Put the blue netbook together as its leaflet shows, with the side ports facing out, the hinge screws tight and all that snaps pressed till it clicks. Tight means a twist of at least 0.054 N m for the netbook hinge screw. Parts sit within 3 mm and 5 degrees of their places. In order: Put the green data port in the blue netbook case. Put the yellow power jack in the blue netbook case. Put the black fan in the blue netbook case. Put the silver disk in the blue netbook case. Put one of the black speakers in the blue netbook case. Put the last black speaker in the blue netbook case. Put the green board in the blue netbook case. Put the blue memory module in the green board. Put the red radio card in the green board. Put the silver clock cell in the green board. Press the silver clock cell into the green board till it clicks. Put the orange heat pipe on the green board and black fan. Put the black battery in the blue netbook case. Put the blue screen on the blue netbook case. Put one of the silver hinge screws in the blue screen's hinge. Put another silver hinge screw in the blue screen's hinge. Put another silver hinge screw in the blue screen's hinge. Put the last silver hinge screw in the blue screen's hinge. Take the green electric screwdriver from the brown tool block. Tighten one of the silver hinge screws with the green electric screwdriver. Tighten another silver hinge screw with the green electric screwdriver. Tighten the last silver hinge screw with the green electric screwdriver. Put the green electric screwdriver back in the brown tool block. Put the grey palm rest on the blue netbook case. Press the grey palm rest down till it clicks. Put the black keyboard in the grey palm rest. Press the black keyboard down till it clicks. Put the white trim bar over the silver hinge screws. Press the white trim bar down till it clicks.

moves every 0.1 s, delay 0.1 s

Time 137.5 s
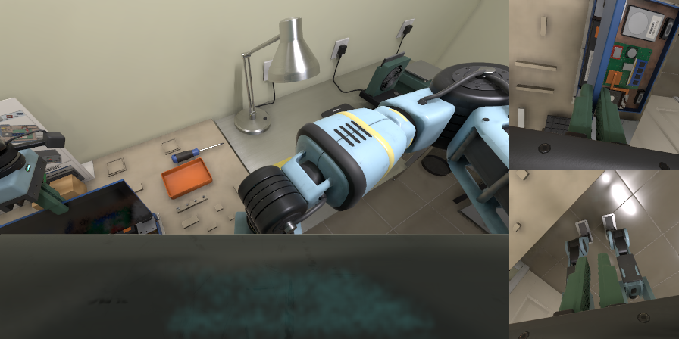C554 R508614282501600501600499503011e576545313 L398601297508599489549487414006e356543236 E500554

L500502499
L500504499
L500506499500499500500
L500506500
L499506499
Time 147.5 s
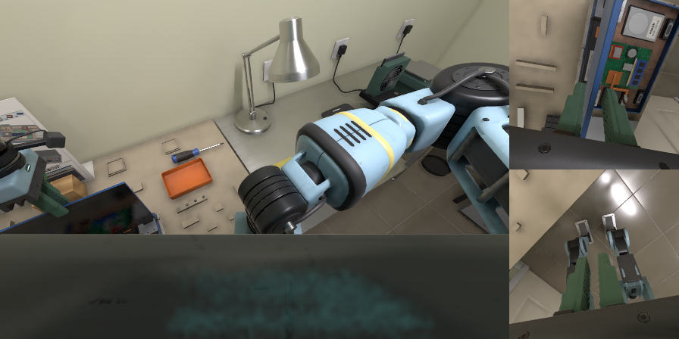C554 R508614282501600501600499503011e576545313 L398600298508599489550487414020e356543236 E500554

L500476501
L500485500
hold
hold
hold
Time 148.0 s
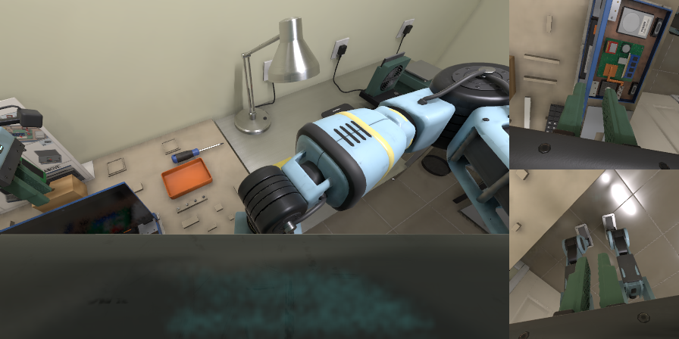C554 R508614282501600501600499503011e576545313 L397589298508599489550487414020e356542236 E500554

B496502503
B484505510
B468510519
B458512525
B457513526
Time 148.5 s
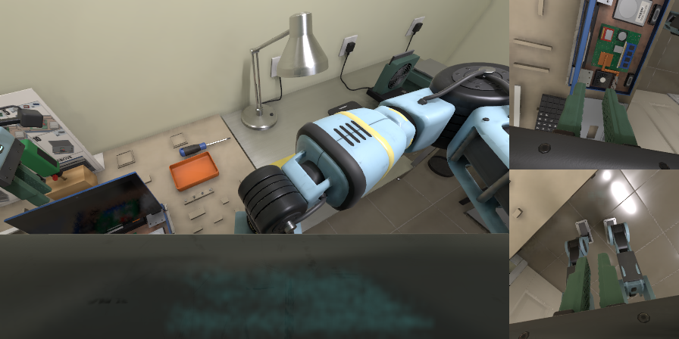C554 R508614281501600501600499503011e578545313 L397589298507599488550486414020e356542239 E500554

B466510520
B482505511
hold
hold
hold
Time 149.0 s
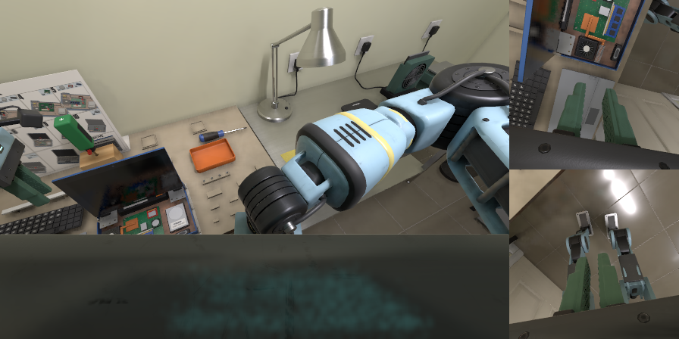C554 R508614282501600501600499503011e576545313 L397589298508599489550487414020e356542236 E500554

hold
hold
hold
hold
hold
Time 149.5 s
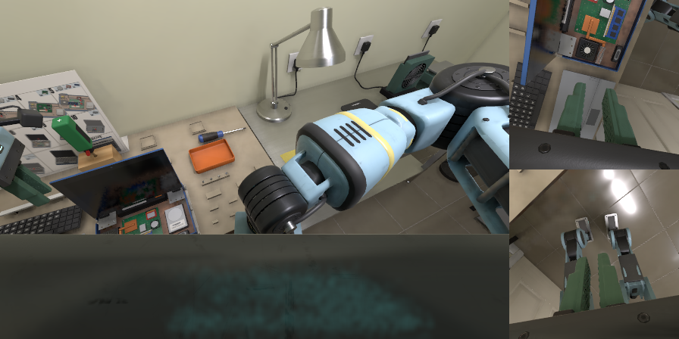C554 R508614282501600501600499503011e576545313 L397589298508599489550487414020e356542236 E500554

hold
L503502501500504500495
L508505503500508500500
L513508506500512499500
L516509508500516499500
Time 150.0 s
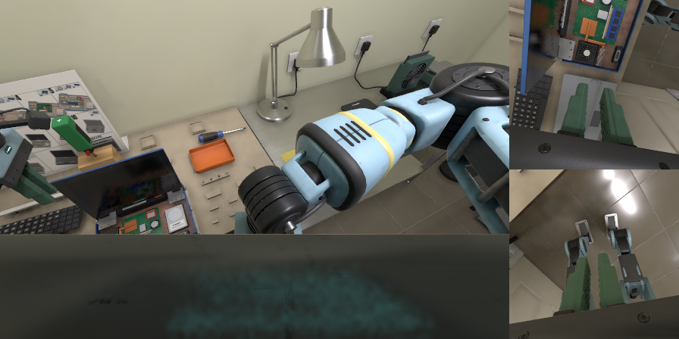C554 R508614282501600501600499503011e576545313 L399591299507599489543487411015e356542238 E500554

L517510508500518499500
L518511508500519499500
L518511509501519499500
L518511509501519499500
L518511509500519498500
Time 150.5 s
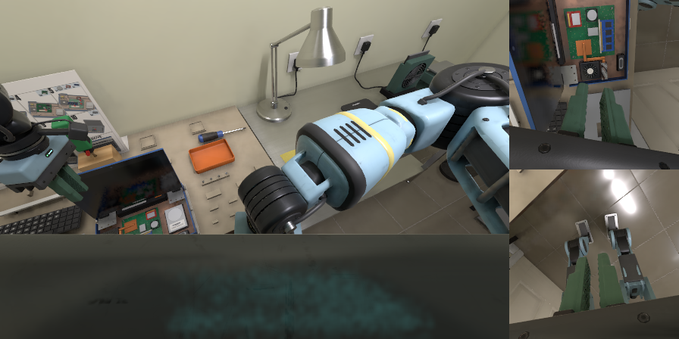C554 R508614282501600501600499503011e576545313 L409596304505599487510487401015e358544249 E500554

L518511509500519498500
L518511509501519499500
L518511509501519499500
L518511508500518499500
L519511508500519499500e510503521
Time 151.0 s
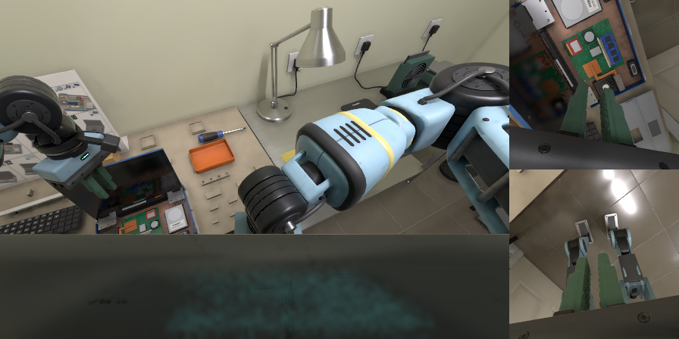C554 R508614282501600501600499503011e576545313 L418602308502599486475487404015e361547260 E500554

L518511509501519499500e510502520
L518511510501519499500
L518512509500519499500
L518510509500518499500
L519511509500519498500
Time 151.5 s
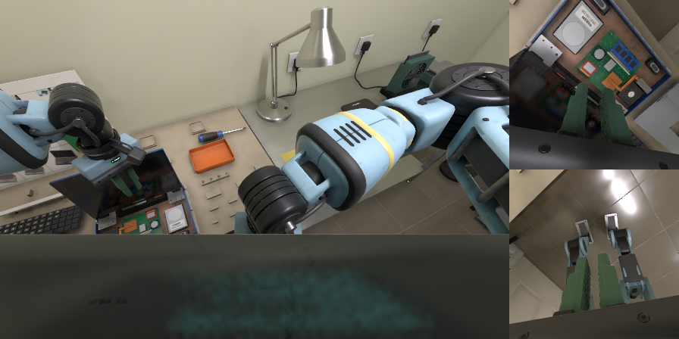C554 R508614282501600501600499503011e576545313 L428608313499599486443488419015e367549271 E500554

L518511509501519498500
L518511508501519499500
L518511509500518499500
L519511509500519499500
L518511509501519499500
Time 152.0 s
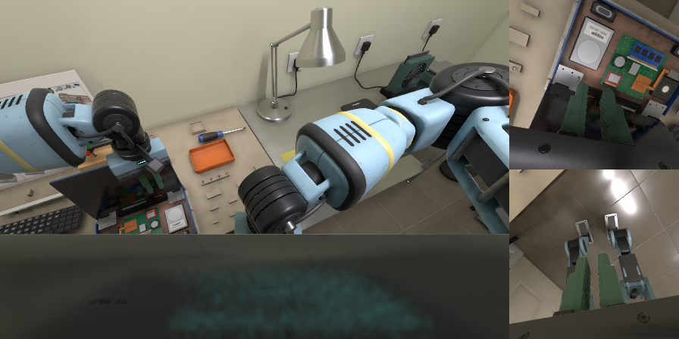C554 R508614282501600501600499503011e576545313 L438614318497599487418490444015e375553281 E500554

L518511509501519499500
L518511509500519499500
L518511509500519499500e516503515
L518511510501518498500e515502513
L517511510501518498500
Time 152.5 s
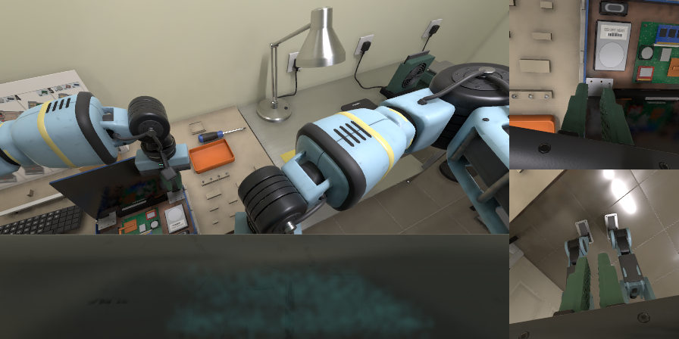C554 R508614281501600501600499503011e576545313 L448620323495599490403492476015e383556289 E500554

L516511511500519499500
L515512511500519499500
L513511512501519499500
L509510514501519499500
L505509514500519499500
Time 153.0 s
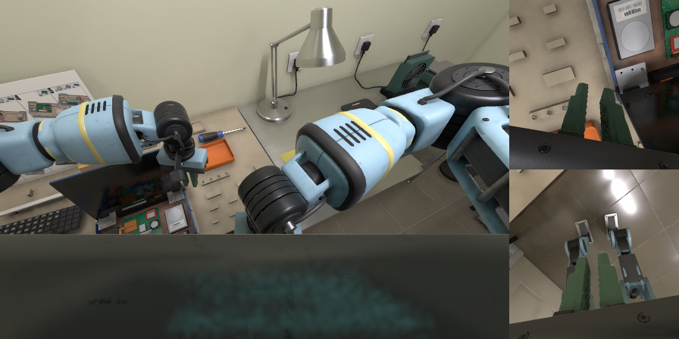C554 R508614282501600501600499503011e576545313 L456626329494600493401495511015e391559296 E500554

L502508512500519499500
L500506510500519500500
L499504507500519501500
L500503506500518501500
L500502505499519501500
